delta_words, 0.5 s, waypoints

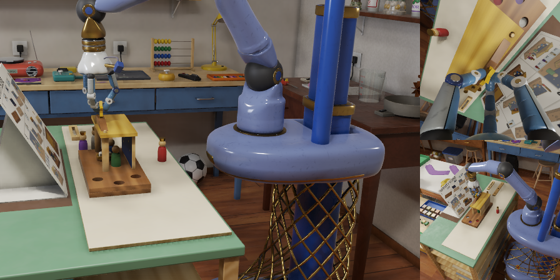R -284 335 1367, 5 100 2, -92 5 -38, 7, tips 0 -17 147, 5 6 145, -8 5 146. Base. Camera 521, 1 29 96, 100 -4 0

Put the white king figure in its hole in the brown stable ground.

R right 0 open 30t500489500i517507502m485508500
